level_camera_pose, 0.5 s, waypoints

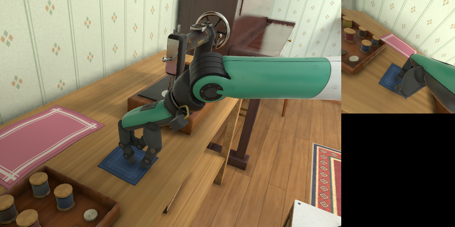R -42 403 474, -2 100 0, -90 -2 44, 1, tips 22 44 153, 23 76 156, 8 54 93. Camera 424, 4 50 87, 100 -8 0
R490601369498600500410498544001t500500500i500500500m500500500

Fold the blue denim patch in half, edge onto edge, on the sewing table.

R505601368512599494412513546000t500499500i501496499
